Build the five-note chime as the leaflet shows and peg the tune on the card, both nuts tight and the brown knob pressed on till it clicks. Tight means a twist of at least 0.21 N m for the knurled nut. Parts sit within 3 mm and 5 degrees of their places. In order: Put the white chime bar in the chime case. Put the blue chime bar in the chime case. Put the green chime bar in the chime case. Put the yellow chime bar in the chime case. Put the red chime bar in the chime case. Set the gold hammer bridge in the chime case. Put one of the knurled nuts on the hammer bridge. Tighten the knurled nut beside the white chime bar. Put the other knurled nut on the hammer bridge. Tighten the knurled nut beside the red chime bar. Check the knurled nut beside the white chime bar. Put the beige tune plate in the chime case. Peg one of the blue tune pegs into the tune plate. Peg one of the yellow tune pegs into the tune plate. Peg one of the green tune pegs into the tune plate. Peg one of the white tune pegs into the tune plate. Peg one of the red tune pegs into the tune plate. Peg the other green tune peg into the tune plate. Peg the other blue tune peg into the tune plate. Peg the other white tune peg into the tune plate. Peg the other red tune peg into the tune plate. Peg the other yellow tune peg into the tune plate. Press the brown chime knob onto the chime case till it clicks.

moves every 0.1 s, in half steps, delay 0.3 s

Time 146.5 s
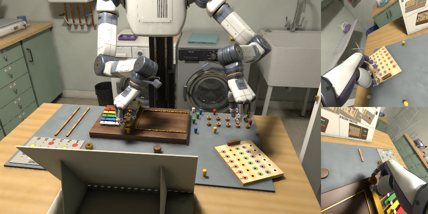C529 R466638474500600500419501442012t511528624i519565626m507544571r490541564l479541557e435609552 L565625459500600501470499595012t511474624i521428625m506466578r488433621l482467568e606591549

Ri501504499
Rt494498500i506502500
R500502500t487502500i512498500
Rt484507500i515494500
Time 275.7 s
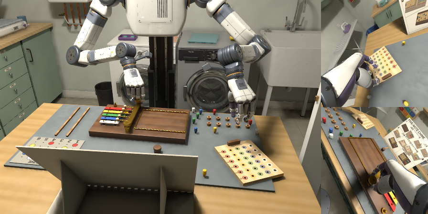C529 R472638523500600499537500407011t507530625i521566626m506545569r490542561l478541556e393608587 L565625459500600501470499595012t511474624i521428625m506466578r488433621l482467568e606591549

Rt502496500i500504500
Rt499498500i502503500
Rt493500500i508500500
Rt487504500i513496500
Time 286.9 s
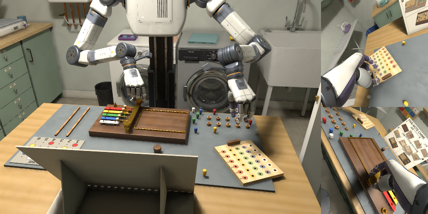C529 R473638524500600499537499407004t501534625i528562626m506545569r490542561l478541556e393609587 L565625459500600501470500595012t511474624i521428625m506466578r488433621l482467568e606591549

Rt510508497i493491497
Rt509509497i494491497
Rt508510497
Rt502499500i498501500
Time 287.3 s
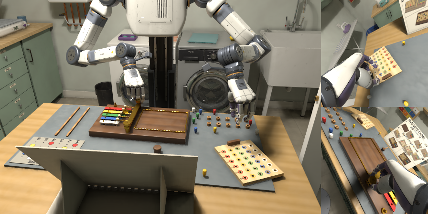C529 R472638524500600499537500407010t508530625i522566626m506545569r490542561l478541556e393608587 L565625459500600501470499595012t511474624i521428625m506466578r488433621l482467568e606591549

Rt501496500i500504500
Rt499496500
Rt495498500i505502500
Rt488501500i511498500
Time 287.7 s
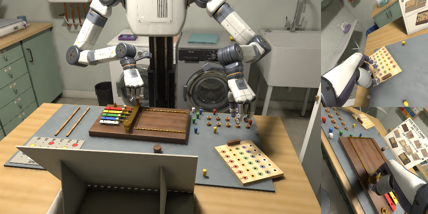C529 R472639524500600499537500407012t515529624i515567625m506545569r490542561l478541556e392608587 L565625459500600501470499595012t511474624i521428625m506466578r488433621l482467568e606591549

Rt485506500i515494500
Rt487508500i512493500
Rt495509500i504492500
Rt503510499i497491498
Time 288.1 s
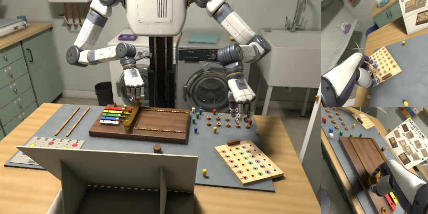C529 R472638524500600499537500407017t512525624i518571626m506545569r490542561l478541556e393608587 L565625459500600501470500595012t511474624i521428625m506466578r488433621l482467568e606591549

Rt508511499i494489498
Rt509506500i495492498
Rt509505500
Rt509505499i495494497
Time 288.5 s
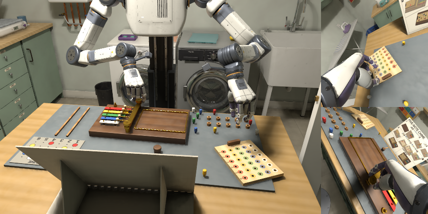C529 R472638524500600499537500407005t498534625i531562626m506545569r490542561l478541556e393609587 L565625459500600501470500595012t511474624i521428625m506466578r488433621l482467568e606591549

Rt510505498i494494497
Rt511505498i493494497
Rt511506498i493493497
Rt511507498i493492497
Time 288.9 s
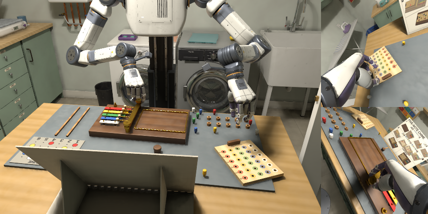C529 R472638524500600499537499407003t501535625i528561626m506545569r490542561l478541556e393608587 L565625459500600501470500595012t511474624i521428625m506466578r488433621l482467568e606591549

Rt510509497i494491497
Rt509510497
Rt504500500i497500500
Rt502497500i499503500
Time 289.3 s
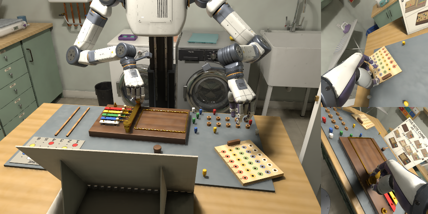C529 R472639524500600499537500407010t509530625i520566626m506545569r490542561l478541556e393608587 L565625459500600501470499595012t511474624i521428625m506466578r488433621l482467568e606591549

Rt501496500i499504500
R500500500t498497500i503503500
Rt491500500i509500500
Rt486504500i514496500
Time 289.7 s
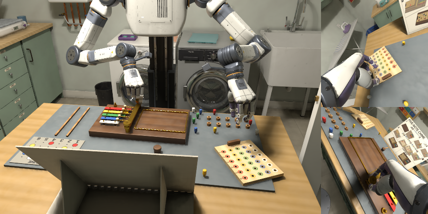C529 R472639524500600499537500407014t514527625i515568626m506545569r490542561l478541556e392608587 L565625459500600501470500595012t511474624i521428625m506466578r488433621l482467568e606591549

Rt486508500i514493500
Rt492508499i508492499
Rt500510499i500491499
Rt507511499i495490498
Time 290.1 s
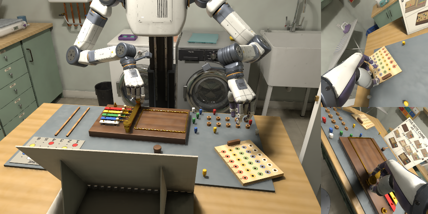C529 R472639524500600499537500407016t506526625i524570626m506545569r490542561l478541556e393608587 L565625459500600501470500595012t511474624i521428625m506466578r488433621l482467568e606591549

Rt508510499i494490498
Rt509506500i495493498
Rt509505500i495493498
Rt509505499i494494497
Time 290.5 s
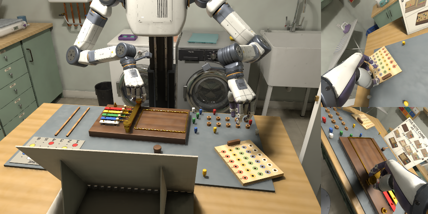C529 R472639524500600499537500407002t500536624i530561625m506545569r490542561l478541556e393608587 L565625459500600501470500595012t511474624i521428625m506466578r488433621l482467568e606591549

Rt511505498i494494497
Rt511506498i493493497
Rt512507498i493493498
Rt511508497i493492497
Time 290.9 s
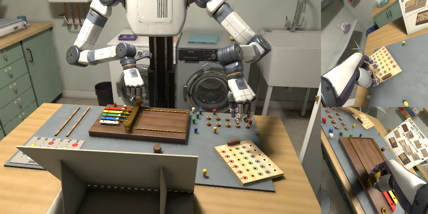C529 R473638524500600499537499407004t502534625i527562626m506545569r490542561l478541556e393608587 L565625459500600501470500595012t511474624i521428625m506466578r488433621l482467568e606591549

Rt510510497
Rt508511497
Rt503499500i498501500
Rt502496500i499504500
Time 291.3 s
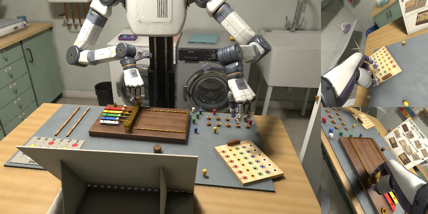C529 R472639524500600499537500407011t510529625i519567626m506545569r490542561l478541556e393608587 L565625459500600501470500595012t511474624i521428625m506466578r488433621l482467568e606591549

Rt500496500i501504500
Rt494498500i506501500
Rt488503500i512497500
Rt484507500i514493500
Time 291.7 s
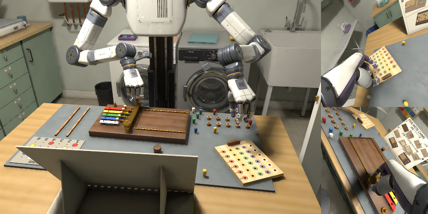C529 R472639524500600499537500407015t514527625i515569626m506545569r490542561l478541556e392608587 L565625459500600501470500595012t511474624i521428625m506466578r488433621l482467568e606591549

Rt488509500i510492500
Rt497509499i503492499
Rt505510499i497491498
Rt509510499i494490498
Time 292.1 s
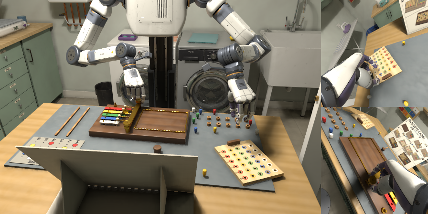C529 R472639524500600499537500407015t506526625i524569626m506545569r490542561l478541556e392608587 L565625459500600501470500595012t511474624i521428625m506466578r488433621l482467568e606591549

Rt509506500i495492498
Ri495493498
Rt510505499i495493497
Ri494494497
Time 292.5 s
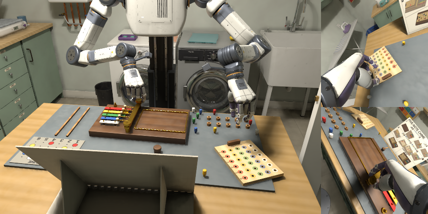C529 R472639524500600499537500407002t500535624i530561625m506545569r490542561l478541556e393608587 L565625459500600501470500595012t511474624i521428625m506466578r488433621l482467568e606591549

Rt511506498i493493497
Rt512507498i493493497
Rt512508497i493492497
Rt511509497i494491497
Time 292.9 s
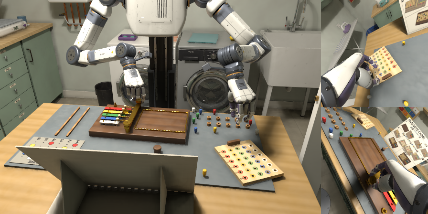C529 R472639524500600499537500407005t502534625i527563626m506545569r490542561l478541556e392608587 L565625459500600501470500595012t511474624i521428625m506466578r488433621l482467568e606591549

Rt510510497
Rt504500500i497500500
R502500501t503497500i499503500
Rt501497500i500504500
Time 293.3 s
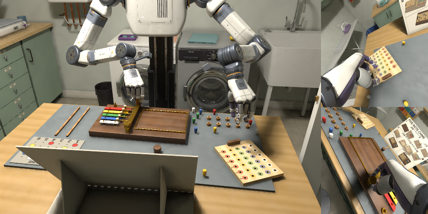C529 R472639524500600499537500407012t509529625i519567626m506545569r490542561l478541556e392608587 L565625459500600501470500595012t511474624i521428625m506466578r488433621l482467568e606591549

Rt497498500i504502500
Rt490501500i510499500
Rt485505500i514495500
Rt486508500i513493500
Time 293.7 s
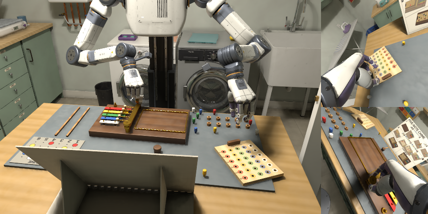C529 R472639524500600499537500407016t514526625i515569626m506545569r490542561l478541556e392608587 L565625459500600501470500595012t511474624i521428625m506466578r488433621l482467568e606591549

Rt493509499i506492499
Rt502510499i499491498
Rt508511499i494489498
Rt510507500
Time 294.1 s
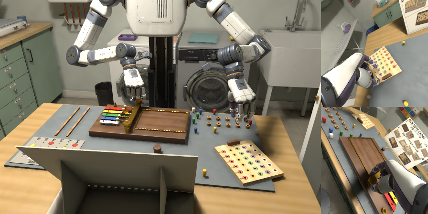C529 R472639524500600499537500407012t500529625i529566626m506545569r490542561l478541556e393609587 L565625459500600501470500595012t511474624i521428625m506466578r488433621l482467568e606591549

Ri495492498
Rt510506499i495493497
Rt510506499i494493497
Rt511506498i493493497
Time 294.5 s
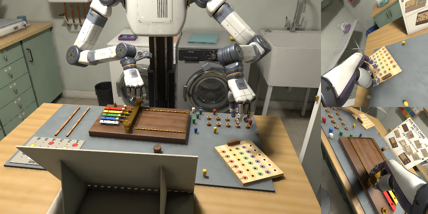C529 R473639524500600499537500407003t499535624i530562625m506545569r490542561l478541556e393609587 L565625459500600501470500595012t511474624i521428625m506466578r488433621l482467568e606591549

Rt512506498i493493497
Rt512507498i493492497
Rt512508498i494491497
Rt511509497i496490497
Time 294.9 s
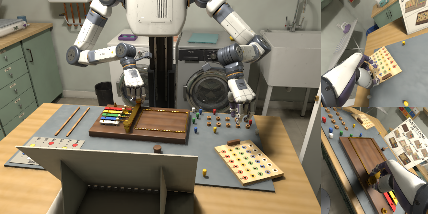C529 R473639523500600499537500407007t503532624i525564626m506545569r490542561l478541556e393609587 L565625459500600501470500595012t511474624i521428625m506466578r488433621l482467568e606591549

Rt506500500i497499500
Rt504498500i499502500
Rt502496500i499504500
Rt500497500i502503500
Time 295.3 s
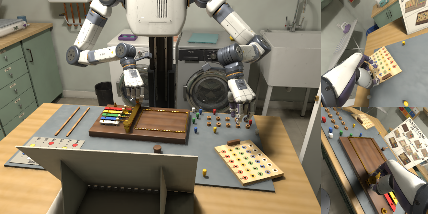C529 R472639523500600499537500407012t511529624i516567625m506545569r490542561l478541556e392608587 L565625459500600501470499595012t511474624i521428625m506466578r488433621l482467568e606591549

Rt493499500i508500500
Rt487504500i513496500
Rt485507500i514493500
Rt490508500i509492500
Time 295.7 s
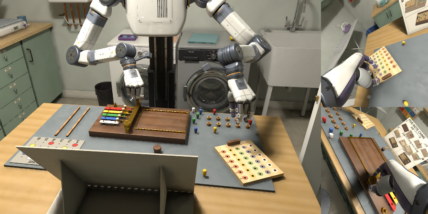C529 R472639524500600499537500407017t514526624i515570626m506545569r490542561l478541556e393609587 L565625459500600501470500595012t511474624i521428625m506466578r488433621l482467568e606591549

Rt499509500i502492499
Rt506511499i496490498
Rt509511498i494489497
Rt509507499i494492498
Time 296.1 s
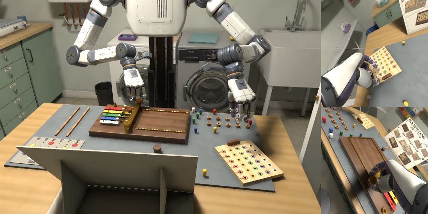C529 R472639524500600499537500407009t498530625i531565626m506545569r490542561l478541556e393609587 L565625459500600501470500595012t511474624i521428625m506466578r488433621l482467568e606591549

hold
Rt510506499i494493497
Rt510506499i493493497
Rt511506498i493493497
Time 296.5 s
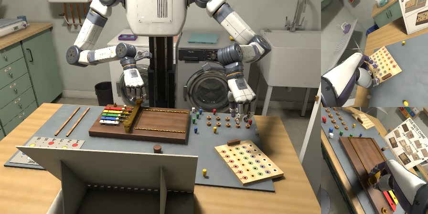C529 R473639524500600499537500407003t500535624i530561626m506545569r490542561l478541556e393609587 L565625459500600501470500595012t511474624i521428625m506466578r488433621l482467568e606591549

Rt511507498i493492497
Rt510509497i494491497
Rt509510497i495490497
Rt508510497i497490497
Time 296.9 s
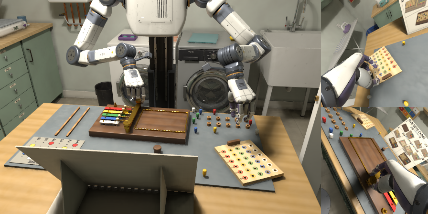C529 R473639524500600499537500407008t505532625i525565626m506545569r490542561l478541556e393609587 L565625459500600501470500595012t511474624i521428625m506466578r488433621l482467568e606591549

Rt503499500i498501500
Rt501496500i499504500
Rt499496500i500504500
Rt495498499i505502499
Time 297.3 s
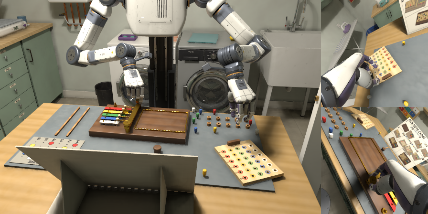C529 R472639523500600499537500407012t513529625i516567626m506545569r490542561l478541556e393609587 L565625459500600501470499595012t511474624i521428625m506466578r488433621l482467568e606591549

Rt488502500i511498500
Rt485506500i515494500
Rt487507500i512493500
Rt496509499i505492499
